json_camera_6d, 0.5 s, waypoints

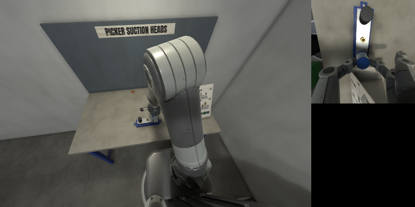R -10 99 838, -2 53 85, -17 -84 52, 31, tips 0 -29 175, 30 101 174, 0 25 177, -30 97 176. Base. Head -7 52. Camera 818, 0 -62 -78
{"arm": {"position": [-0.010, 0.099, 0.838], "rotation": [-0.985, 0.135, -0.109, -0.172, -0.836, 0.521], "gripper": 0.031, "thumb": [0.000, -0.029, 0.175], "index": [0.030, 0.101, 0.174], "middle": [0.000, 0.025, 0.177], "ring": [-0.030, 0.097, 0.176]}, "base": [0.000, 0.000, 0.000], "head": [-0.121, 0.899]}

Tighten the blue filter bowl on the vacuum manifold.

{"arm": {"position": [-0.010, 0.097, 0.838], "rotation": [-0.998, -0.054, 0.041, 0.067, -0.849, 0.523], "gripper": 0.016, "thumb": [0.000, -0.007, 0.167], "index": [0.030, 0.108, 0.170], "middle": [0.000, -0.008, 0.163], "ring": [-0.030, 0.097, 0.176]}, "base": [0.000, 0.000, 0.000], "head": [-0.121, 0.899]}
